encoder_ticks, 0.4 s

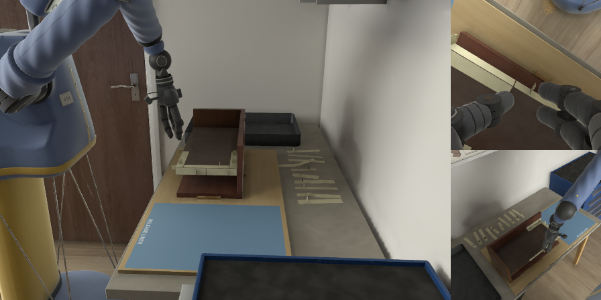R joints 127 23 -109 136 -67 12 82, 537 -29 188, 16 0 -99, -48 87 -8, 27, tips 0 -25 176, 15 24 178, -15 24 178. Torso joints 610. Base. Camera 815 -1462 649, -6 94 -34, 100 7 0
3495,2312,804,3595,1291,2186,2976,27,0,-25,176,15,24,178,-15,24,178,610,0,0,2048

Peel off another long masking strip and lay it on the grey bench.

3462,2290,798,3604,1297,2150,2999,27,0,-25,176,15,24,178,-15,25,178,610,0,0,2048
